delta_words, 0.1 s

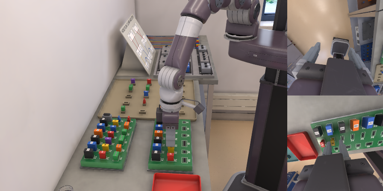R 67 567 763, 0 100 0, 12 0 99, 27. L 419 450 538, 0 100 0, -81 0 59, 94. Base. Camera 644, -2 46 89, 100 4 0

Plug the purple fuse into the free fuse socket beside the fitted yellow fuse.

R left 9 up 11 away 46 tipaway 0 L right 0 tipaway 0 B500500500
